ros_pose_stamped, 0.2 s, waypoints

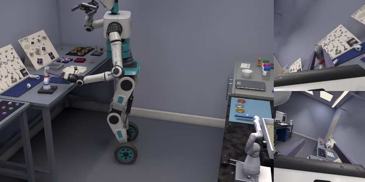R 322 88 543, 28 96 -7, 94 -26 21, 128. L 549 360 147, 96 -1 28, 12 -88 -47, 33. Base. Camera -189 2826 1041, 2 -92 -39, -100 -3 0
right_pose: {position: {x: 0.3218, y: 0.0880, z: 0.5428}, orientation: {x: -0.535, y: -0.499, z: -0.587, w: 0.347}}
right_gripper: {position: 0.1280}
left_pose: {position: {x: 0.5488, y: 0.3596, z: 0.1473}, orientation: {x: -0.580, y: 0.154, z: -0.776, w: 0.195}}
left_gripper: {position: 0.0326}
base: {forward: 0.0000, left: 0.0000, turn_left: 0.000}

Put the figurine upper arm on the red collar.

right_pose: {position: {x: 0.3210, y: 0.0876, z: 0.5434}, orientation: {x: -0.535, y: -0.498, z: -0.587, w: 0.347}}
left_pose: {position: {x: 0.5494, y: 0.3596, z: 0.1489}, orientation: {x: -0.580, y: 0.154, z: -0.776, w: 0.196}}
left_gripper: {position: 0.0426}
base: {forward: 0.0006, left: -0.0002, turn_left: 0.000}
